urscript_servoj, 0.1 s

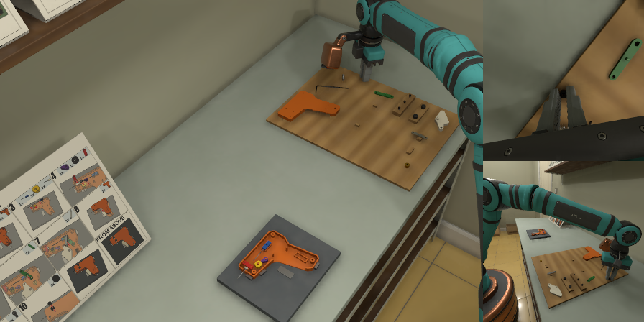R joints 18 28 76 0 76 -88, 885 -260 22, -1 0 -100, -94 34 1, 11. Camera -65 717 1060, 60 -34 -73, -53 -85 -4
servoj([0.3055, 0.4886, 1.3336, 0.0004, 1.3198, -1.5284])
rq_move(230)

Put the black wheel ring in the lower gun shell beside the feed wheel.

servoj([0.3059, 0.4851, 1.3216, 0.0004, 1.3352, -1.5287])
rq_move(234)
